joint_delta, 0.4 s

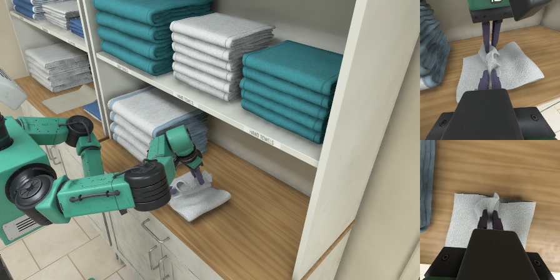R joints 110 50 -119 108 80 -62 61, 558 -196 55, 35 1 -94, 0 -100 -1, 10. L joints 75 -2 -116 102 3 -89 112, 454 -166 50, 89 -21 -40, -23 -97 0, 6. Torso joints 679. Camera -37 -865 810, 58 60 -55, 72 -69 0

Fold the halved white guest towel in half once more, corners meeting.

R503504504497507496491496 L502496506499505497495501
